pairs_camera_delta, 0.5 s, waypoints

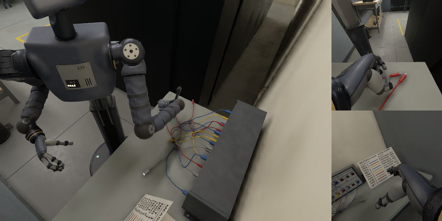R -433 188 784, 87 33 36, 8 63 -77, 96, tips 15 -12 123, 21 106 124, 4 106 125, -13 107 122, -28 104 102. L 0 -37 1258, 12 15 98, 97 19 -15, 11, tips 17 -29 106, 17 -65 108, 6 -44 74, -10 -40 66, -22 -39 59. Base. Camera 979, 3 -64 -77

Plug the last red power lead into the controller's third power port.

R: position x=+0 y=+0 z=+0 thumb thumb_x=+0 thumb_y=+0 thumb_z=+0 index index_x=+0 index_y=+0 index_z=+0 middle middle_x=+0 middle_y=+0 middle_z=+0 ring ring_x=+0 ring_y=+0 ring_z=+0 little little_x=+0 little_y=+0 little_z=+0 | L: position x=+4 y=+2 z=+43 rotation rx=-3.5 ry=+6.1 rz=+2.9 grip=+1 thumb thumb_x=+0 thumb_y=+0 thumb_z=+1 index index_x=+0 index_y=+0 index_z=+0 middle middle_x=+0 middle_y=+0 middle_z=+0 ring ring_x=+0 ring_y=+0 ring_z=+0 little little_x=+0 little_y=+0 little_z=+0 | base forward=+0 left=+0 turn_left=+0.0
